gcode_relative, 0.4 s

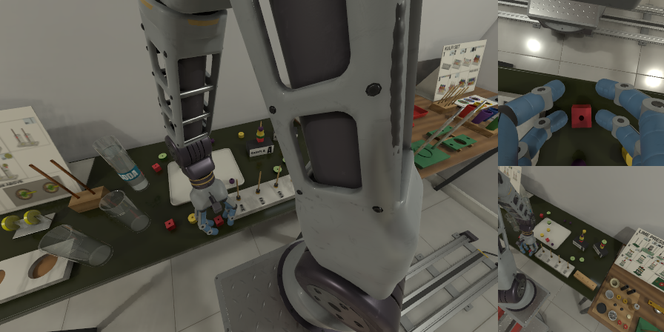R 528 168 38, -34 -7 -94, -19 98 0, 31, tips 18 -24 147, 18 23 147, -18 23 147, -18 -23 147. Base. Head -21 48. Camera 305 162 519, 62 -24 -75, -36 -93 0

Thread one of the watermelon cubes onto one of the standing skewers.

G91 G1 X1.8 Y0.1 Z-8.1 A0.0 B0.0 C0.0 S31.3
